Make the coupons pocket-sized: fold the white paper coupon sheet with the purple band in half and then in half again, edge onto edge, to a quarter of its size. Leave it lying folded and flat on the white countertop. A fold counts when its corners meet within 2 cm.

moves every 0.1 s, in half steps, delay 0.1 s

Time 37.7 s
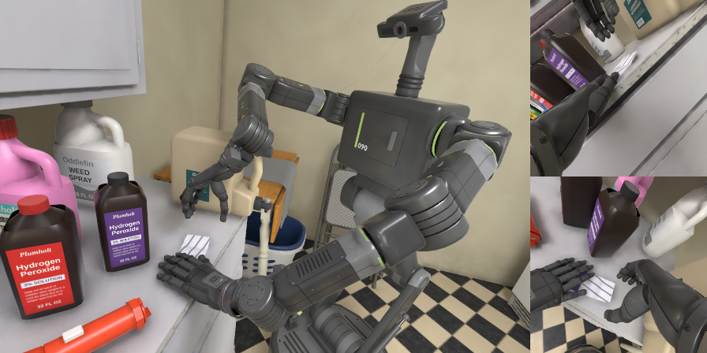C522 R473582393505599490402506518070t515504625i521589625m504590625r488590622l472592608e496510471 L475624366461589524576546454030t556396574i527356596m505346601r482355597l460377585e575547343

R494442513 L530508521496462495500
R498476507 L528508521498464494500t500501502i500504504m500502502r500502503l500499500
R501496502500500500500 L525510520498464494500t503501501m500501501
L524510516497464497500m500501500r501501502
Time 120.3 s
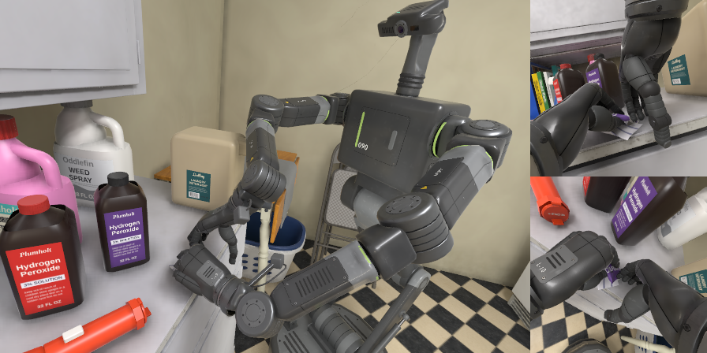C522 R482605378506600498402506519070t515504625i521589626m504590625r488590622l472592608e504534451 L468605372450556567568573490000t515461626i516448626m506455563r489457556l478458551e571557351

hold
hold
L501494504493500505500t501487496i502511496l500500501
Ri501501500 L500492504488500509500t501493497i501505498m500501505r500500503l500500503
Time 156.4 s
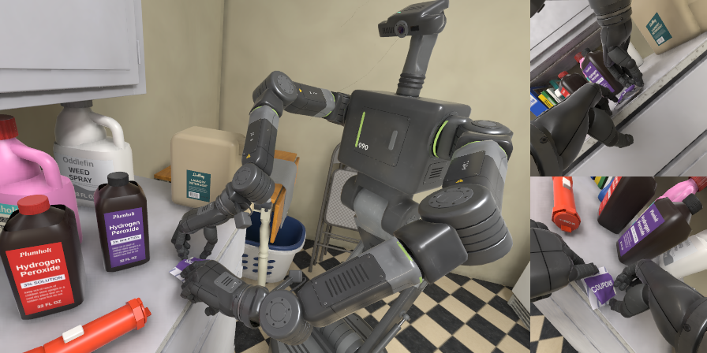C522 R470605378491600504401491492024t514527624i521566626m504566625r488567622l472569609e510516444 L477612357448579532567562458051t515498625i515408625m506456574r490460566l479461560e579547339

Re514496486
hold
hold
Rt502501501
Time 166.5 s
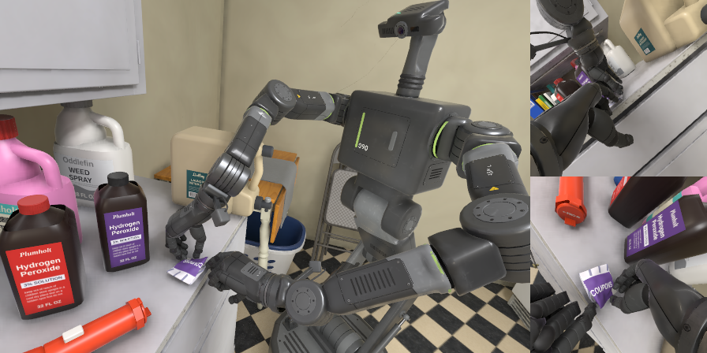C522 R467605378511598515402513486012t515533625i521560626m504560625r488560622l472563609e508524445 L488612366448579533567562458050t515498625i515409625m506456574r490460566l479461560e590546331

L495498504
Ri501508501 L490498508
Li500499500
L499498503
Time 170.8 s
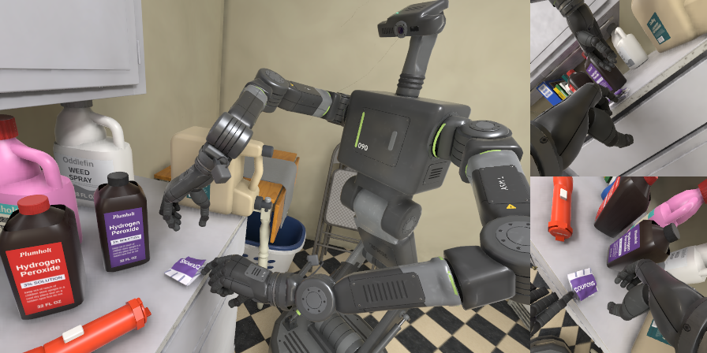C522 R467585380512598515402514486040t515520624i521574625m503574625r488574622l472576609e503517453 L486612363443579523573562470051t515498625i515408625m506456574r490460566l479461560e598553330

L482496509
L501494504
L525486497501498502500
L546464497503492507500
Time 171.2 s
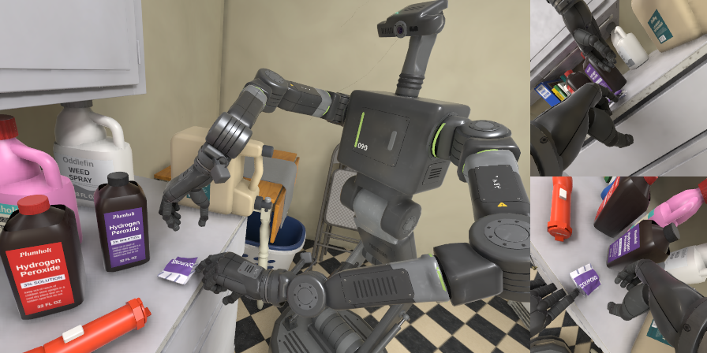C522 R466586380512598515402514486040t515520624i521574625m503574625r488574622l472576609e503517453 L486612363443579523573562471051t515498625i515408625m506456574r490460566l479461560e598554330

L553444503504488511500
L546440512503486514500
L534450516503486514500
L521470511501488508500
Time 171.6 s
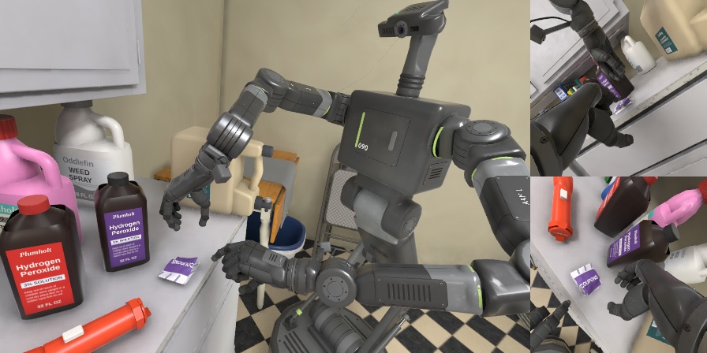C522 R467585380511598515402514486040t515520624i521574625m503574625r488574622l472576609e503517453 L494601364435573520570568479051t515498625i515408625m506456574r490460566l479461560e615565330

L510484503
L501494502501498502500
hold
hold
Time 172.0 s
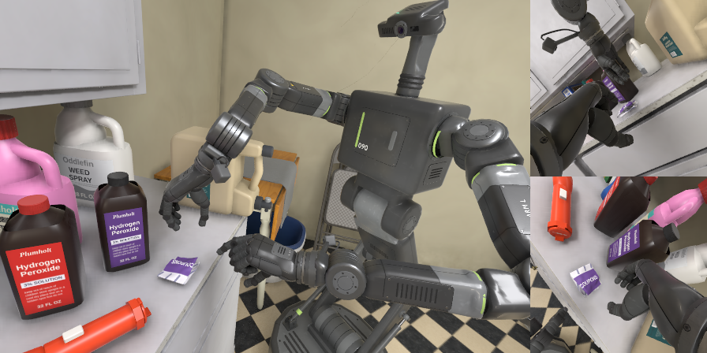C522 R466586380512598515402514486040t515520624i521574625m503574625r488574622l472576609e503517453 L495600364433572518569569481051t515498625i515408625m506456574r490460566l479461560e618570332

R501454504t500496500i500504500m501504500r500504500l500505500 L522476485t500506500i500495500
R502414506t500490500i500510500m501510500r500510500l500510500 L543452468t500511499i500490499
R510402509t500485500i500515500m500515500r500515500l501511500 L556434456t501513498i501488498
R520424513t500483500i500517500m500517500r500517500l501511498 L554434462
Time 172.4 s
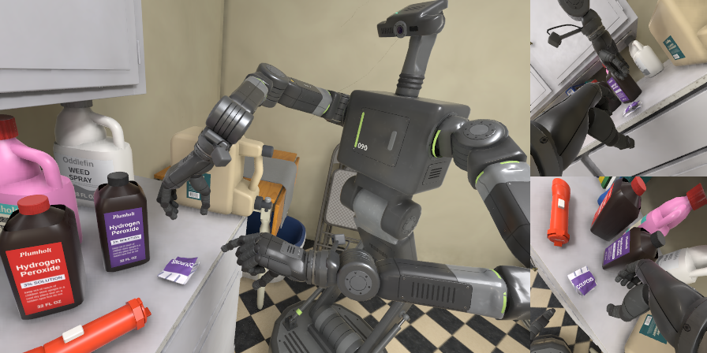C522 R467573380511598515402513486058t515511624i521584626m504584625r488584622l472587610e504511454 L502593359433572518569570481066t515508624i515398624m506456574r490460566l479461560e625561327

R524438516t500482500i500516500m500517500r500515500l500514495 L534454476
R520444518t500483499i500516499m500517500r500514500l500510496 L513478490i500499500
R513462512e504474509
Rr500507500l499507496e505486502
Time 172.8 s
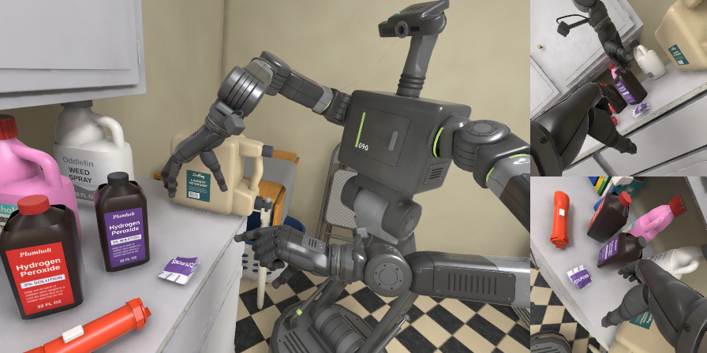C522 R471563383511598515402513486096t515489624i521605624m504605625r487603622l473599605e504505458 L506587355433572518569570481072t516512623i515394624m506456574r490460566l479461560e628554324

hold
hold
hold
Rl500500501
L500498504
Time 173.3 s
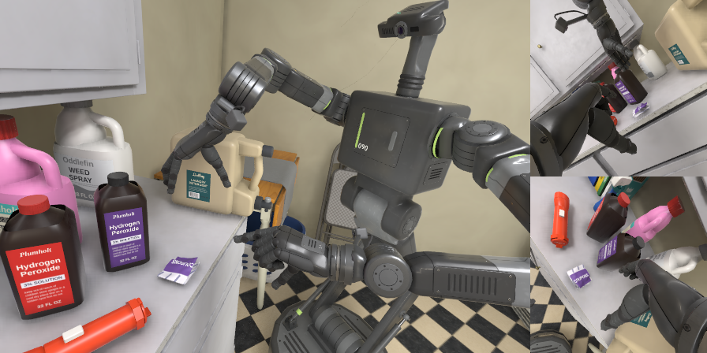C522 R471563383512598515402514486096t515488623i521606624m504606625r487607622l472605602e504504458 L506587355433572518569570481072t516512623i515394624m506456574r490460566l479461560e628554324

hold
hold
Rl500502499
hold
hold
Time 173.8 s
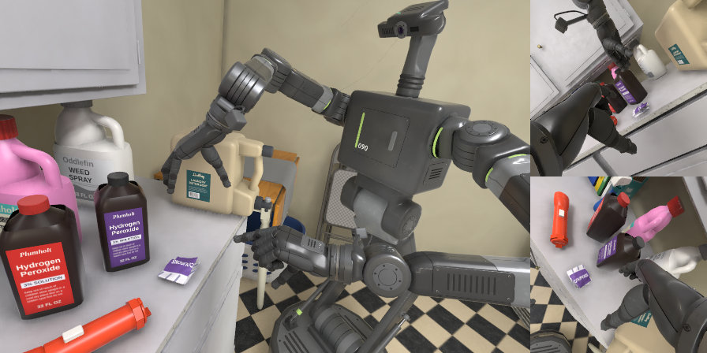C522 R471563383512598515402514486096t515488623i521606624m504606625r487607622l472604602e504504458 L506587355433572518569570481072t516512623i515394624m506456574r490460566l479461560e628554324

hold
hold
hold
hold
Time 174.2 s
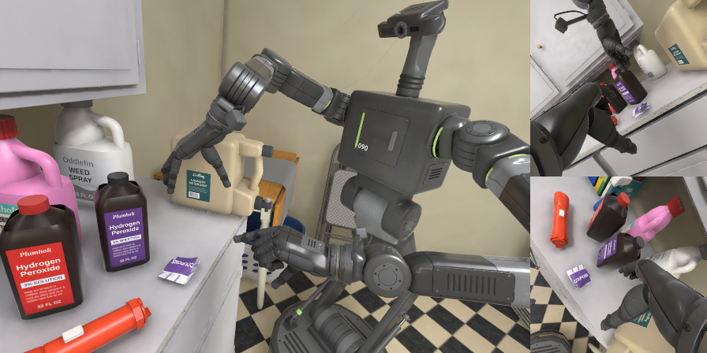C522 R471563383512598515402514486096t515488623i521606624m504606625r487607622l472605602e504504458 L506587355433572518569570481072t516512623i515394624m506456574r490460566l479461560e628554324

hold
hold
hold
hold
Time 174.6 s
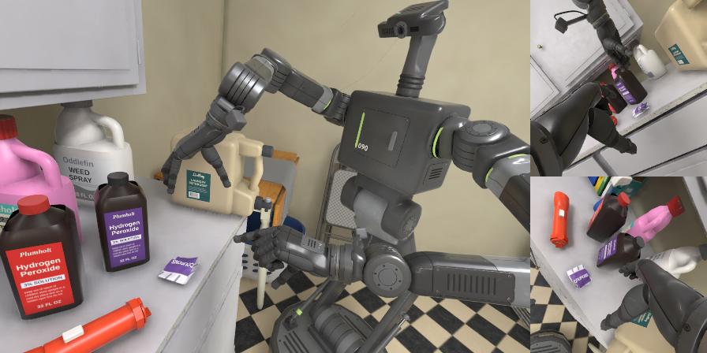C522 R471563383512598515402514486096t515488623i521606624m504606625r487607622l472605602e504504458 L506587355433572518569570481072t516512623i515394624m506456574r490460566l479461560e628554324

done
